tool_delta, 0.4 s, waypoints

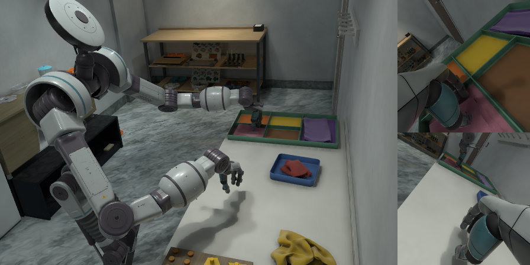R 76 956 1339, 5 100 7, 59 -8 80, 41, tips 21 27 153, 30 88 155, 6 88 155. L 274 984 1973, -4 100 -6, -49 -7 -87, 37, tips 21 -29 153, 30 -87 155, 6 -87 155. Base. Camera 1024, -3 45 89, 100 7 0

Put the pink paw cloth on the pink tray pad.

R500500500500500500501t500501500i500500500m500500500 L500500509500500500501t500500500i500500500m500500500 B500500500
